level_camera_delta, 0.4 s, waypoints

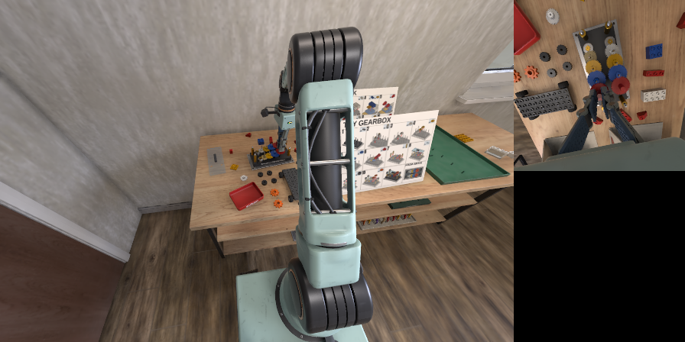R 110 506 609, 0 100 0, -26 0 97, 11. Base. Head -8 48. Camera 602, 0 74 67, 100 0 0

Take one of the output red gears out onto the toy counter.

R501486499500500500489 E501499
